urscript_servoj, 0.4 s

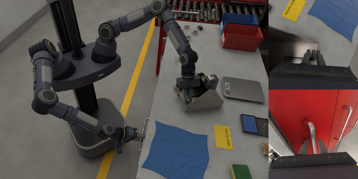R joints 16 91 36 64 11 17 2, 629 80 124, 31 79 -54, -41 -40 -82, 34. L joints 36 48 29 73 -35 41 -24, 636 357 282, 39 -16 -91, -38 -93 0, 22. Torso joints 564. Camera 1088 -252 1101, -59 36 -72, 53 85 -1
servoj([0.2798, 1.5820, 0.6209, 1.1204, 0.1838, 0.3034, 0.0377]) # right
rq_move(177) # right
servoj([0.6216, 0.8387, 0.5114, 1.2728, -0.6120, 0.7234, -0.4150]) # left
rq_move(204) # left
set_torso([0.564])

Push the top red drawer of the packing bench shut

servoj([0.2816, 1.5808, 0.6207, 1.1214, 0.1835, 0.3050, 0.0370]) # right
servoj([0.6182, 0.8361, 0.5100, 1.2762, -0.6121, 0.7227, -0.4104]) # left
